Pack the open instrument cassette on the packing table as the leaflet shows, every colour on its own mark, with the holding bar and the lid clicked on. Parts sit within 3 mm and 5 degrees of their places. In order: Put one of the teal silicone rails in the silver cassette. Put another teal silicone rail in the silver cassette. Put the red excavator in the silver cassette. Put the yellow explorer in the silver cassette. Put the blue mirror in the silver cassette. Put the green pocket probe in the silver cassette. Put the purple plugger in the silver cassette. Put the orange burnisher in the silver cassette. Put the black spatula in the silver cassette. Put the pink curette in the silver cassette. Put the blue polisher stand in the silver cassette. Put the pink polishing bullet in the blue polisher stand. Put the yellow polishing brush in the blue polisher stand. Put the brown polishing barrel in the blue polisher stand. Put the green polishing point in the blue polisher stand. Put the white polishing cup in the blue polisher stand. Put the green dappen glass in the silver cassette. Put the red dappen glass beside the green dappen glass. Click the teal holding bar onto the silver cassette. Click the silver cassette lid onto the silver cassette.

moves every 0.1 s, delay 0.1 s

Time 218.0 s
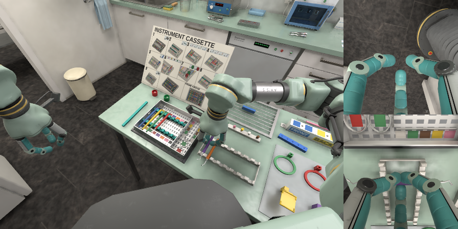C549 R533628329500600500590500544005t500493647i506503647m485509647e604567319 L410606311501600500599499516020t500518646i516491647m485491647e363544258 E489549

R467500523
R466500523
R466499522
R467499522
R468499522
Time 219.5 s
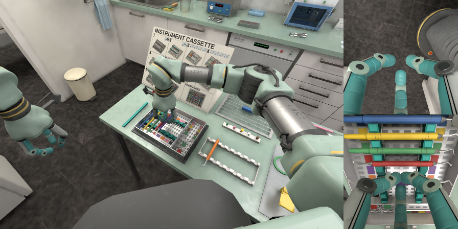C549 R493631356500600500590500544005t500493647i506503647m485509647e560568334 L410607311501600500599499516020t500518646i516491647m485491647e364544258 E489549

hold
hold
R501499499
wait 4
R502498499
hold
hold
R502499499
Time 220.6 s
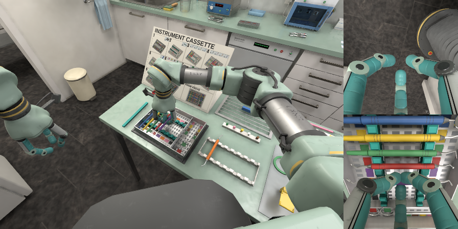C549 R493633356500600500590500544005t500493647i506503647m485509647e560570334 L410607311501600500599499516020t500518646i516491647m485491647e363544258 E489549

hold
R502500499
R502501500
R502502500
R502502500
R502502499
R502502499
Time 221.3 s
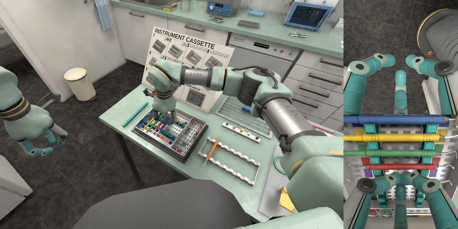C549 R493634356500600500590500544005t500493647i506503647m485509647e560570333 L410607311501600500599499516020t500518646i516491647m485491647e363544258 E489549

R502502499
hold
R501500500
hold
hold
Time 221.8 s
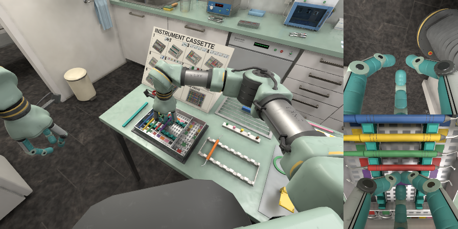C549 R494635356500600501590500544005t500493647i506503647m485509647e560571333 L410607311501600500599499516020t500518646i516491647m485491647e363544258 E489549

hold
Rt500504498i494497497
Rt500501499i498499498m504497499
Rt500494500i505503499m501499499
Rt500490500i509506499m499501500
R501499499t500490500i509506500
hold
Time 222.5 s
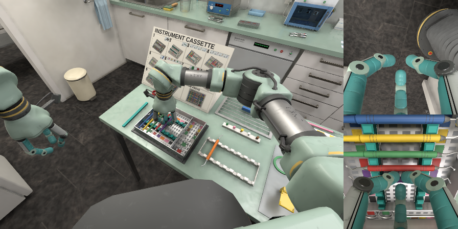C549 R493635357500600500590500544011t500487647i510505646m486508646e560571333 L410607311501600500599499516020t500518646i516491647m485491647e363544258 E489549

hold
Rt500497500
hold
Rt500497501
R501499499
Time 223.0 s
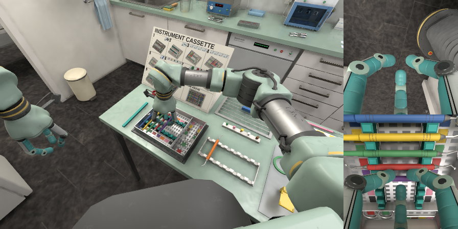C549 R493635357500600500590500544020t500482646i516509647m484509647e560571333 L410607311501600500599499516020t500518646i516491647m485491647e363544258 E489549

hold
hold
R501492499
R501484498
R506474495
R514470489t500501500
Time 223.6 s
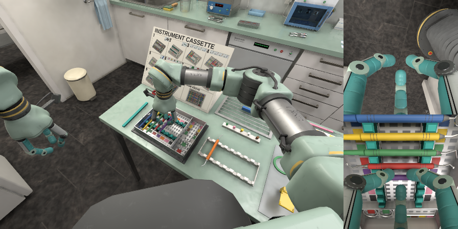C549 R493634356500600500590500544022t500480647i516509647m484509647e560570334 L410607311501600500599499516020t500518646i516491647m485491647e363544258 E489549

R527475482e529491498
R538484475
R545494470t500501500
R547498467
R547500466
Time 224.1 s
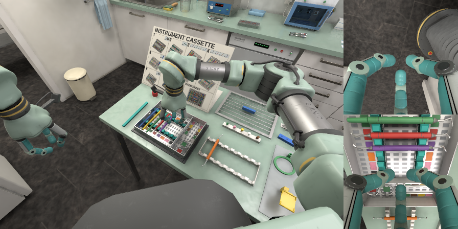C549 R504624349500600501590500544021t500481647i516509647m484509647e573565332 L410606311501600500599499516020t500518646i516491647m485491647e364544258 E489549

R547500467
R547499467
R546498467
R546499466
R545501466
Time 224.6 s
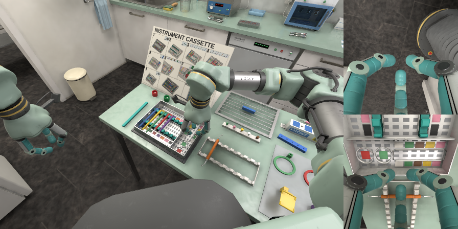C549 R524624336500600501590500544021t500481647i516509647m484509647e594566325 L410606311501600500599499516020t500518646i516491647m485491647e363544258 E489549

R538507471
R528513479
R516517489
R508517496
R503512499
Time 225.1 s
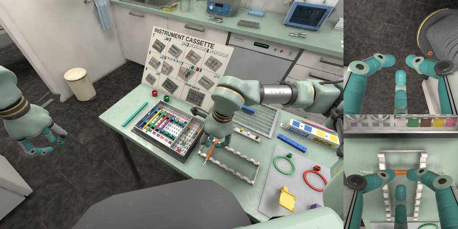C549 R538628325500600501590500544021t500481647i516509647m484509647e608567316 L410606311501600500599499516020t500518646i516491647m485491647e363544258 E489549

hold
R501501499
hold
hold
hold
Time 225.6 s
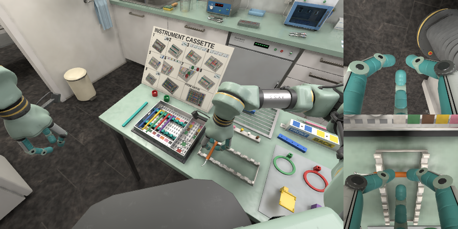C549 R539631325500600500590500544021t500481647i516509647m484509647e609569315 L410606311501600500599499516020t500518646i516491647m485491647e363544258 E489549

R501500500
R501502500
R502504501
R502505500
R502506500
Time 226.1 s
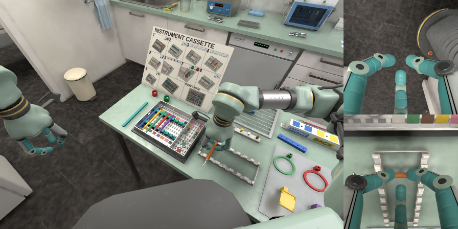C549 R539632325500600500590500544021t500481647i516509647m484509647e609569315 L410606311501600500599499516020t500518646i516491647m485491647e363544258 E489549

R501507499
R501507500
R501506500
R501505500
R501504499
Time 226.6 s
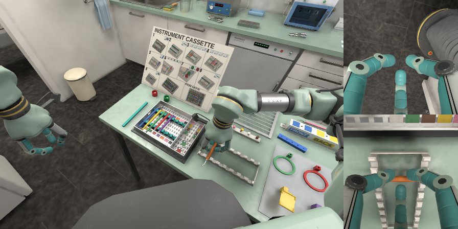C549 R540635326500600500590500544021t500481647i516509647m484509647e609571314 L410606311501600500599499516020t500518646i516491647m485491647e363544258 E489549

R501503499
R500502499
R500501499
hold
hold
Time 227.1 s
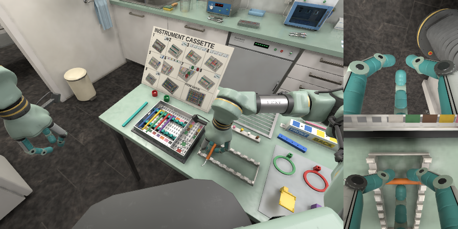C549 R540637326500600500590500544021t500481647i516509647m484509647e609571314 L410606311501600500599499516020t500518646i516491647m485491647e363544258 E489549

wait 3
R500499499
hold
hold
Rt500505500i495497500m505497500
hold
Rt500505500i495497500m505497500
Rt500506499i499499499m501499499
Rt500506499
